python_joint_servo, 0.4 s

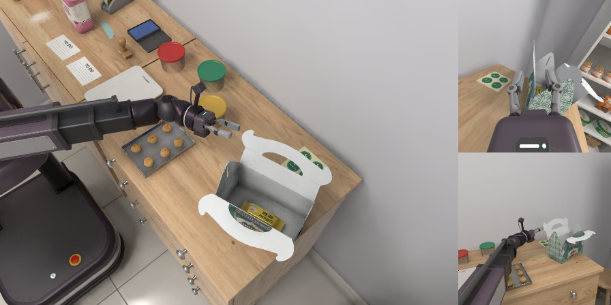R joints -62 66 69 -102 -42 76, 519 613 1011, 92 35 14, 28 -88 39, 35. Torso joints 484. Camera 909 264 1744, -40 35 -85, 65 76 1
arm.servo_j([-1.082, 0.066, 0.069, -1.781, -0.727, 1.323])
arm.gripper.move(0.035)
torso.move(0.484)

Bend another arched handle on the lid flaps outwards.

arm.servo_j([-1.073, 0.070, 0.073, -1.786, -0.714, 1.344])
